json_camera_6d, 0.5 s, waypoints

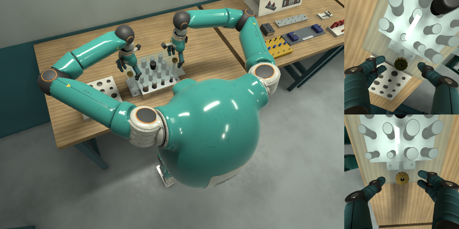R 17 -287 1012, -9 41 91, -44 -84 34, 70, tips 0 -44 146, 12 43 146, -12 43 147. L -204 -202 951, -11 42 90, 80 58 -17, 69, tips 0 44 146, 12 -43 147, -12 -42 147. Base. Camera 1771, 8 -44 -89
{"right": {"position": [0.017, -0.287, 1.012], "rotation": [-0.895, 0.363, -0.259, -0.435, -0.835, 0.336], "gripper": 0.070, "thumb": [0.000, -0.044, 0.146], "index": [0.012, 0.043, 0.146], "middle": [-0.012, 0.043, 0.147]}, "left": {"position": [-0.204, -0.202, 0.951], "rotation": [0.596, -0.697, 0.398, 0.795, 0.581, -0.173], "gripper": 0.069, "thumb": [0.000, 0.044, 0.146], "index": [0.012, -0.043, 0.147], "middle": [-0.012, -0.042, 0.147]}, "base": [0.000, 0.000, 0.000]}

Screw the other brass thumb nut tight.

{"right": {"position": [0.064, -0.309, 0.935], "rotation": [-0.753, 0.564, -0.339, -0.652, -0.710, 0.268], "gripper": 0.071, "thumb": [0.000, -0.045, 0.146], "index": [0.012, 0.043, 0.147], "middle": [-0.012, 0.043, 0.147]}, "left": {"position": [-0.211, -0.203, 0.858], "rotation": [0.368, -0.822, 0.435, 0.925, 0.373, -0.076], "gripper": 0.070, "thumb": [0.000, 0.044, 0.146], "index": [0.012, -0.043, 0.146], "middle": [-0.012, -0.043, 0.147]}, "base": [0.000, 0.000, 0.000]}
